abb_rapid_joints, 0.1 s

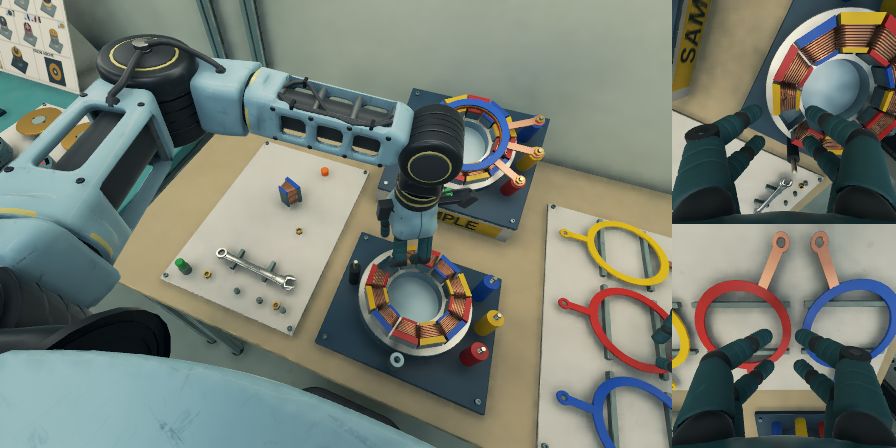R joints 114 88 -125 116 -94 80 28, 388 -396 966, 0 0 -100, -100 0 0, 21, tips 19 -19 131, 19 19 131, -19 18 131, -19 -19 131. L joints 89 24 -96 106 87 -84 112, 405 25 983, 1 0 -100, -87 -49 -1, 41, tips 18 28 131, 19 -29 131, -19 -28 131, -19 28 131. Torso joints 757. Base. Camera 119 24 1445, 51 21 -83, 38 -93 0
T_ROB_R: MoveAbsJ [114.1,87.8,-125.0,115.6,-94.1,79.6,28.2], vmax, fine, tool0;
T_ROB_R: g_MoveTo 21.3;
T_ROB_R: Set_thumb [18.6,-18.8,131.3];
T_ROB_R: Set_index [18.6,18.7,130.7];
T_ROB_R: Set_middle [-18.6,18.2,131.2];
T_ROB_R: Set_ring [-18.6,-18.5,131.2];
T_ROB_L: MoveAbsJ [89.0,24.2,-96.1,106.4,86.6,-83.6,112.1], vmax, fine, tool0;
T_ROB_L: g_MoveTo 40.9;
T_ROB_L: Set_thumb [18.1,28.1,130.9];
T_ROB_L: Set_index [18.6,-29.0,131.1];
T_ROB_L: Set_middle [-18.6,-28.5,131.0];
T_ROB_L: Set_ring [-18.6,28.3,131.4];
Set_torso [757.2];
Set_base [0.0,0.0,0.0];

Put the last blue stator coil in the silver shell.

T_ROB_R: MoveAbsJ [114.0,87.7,-125.1,115.6,-94.2,79.4,28.3], vmax, fine, tool0;
T_ROB_R: Set_thumb [18.5,-17.9,130.5];
T_ROB_R: Set_index [18.6,18.5,131.2];
T_ROB_R: Set_middle [-18.6,18.2,131.5];
T_ROB_R: Set_ring [-18.6,-19.1,130.8];
T_ROB_L: MoveAbsJ [91.8,27.0,-94.2,106.0,91.0,-88.3,104.4], vmax, fine, tool0;
T_ROB_L: g_MoveTo 40.4;
T_ROB_L: Set_index [18.6,-28.2,131.1];
T_ROB_L: Set_middle [-18.6,-28.1,131.4];
T_ROB_L: Set_ring [-18.6,28.4,131.4];
Set_base [-0.1,0.0,0.0];
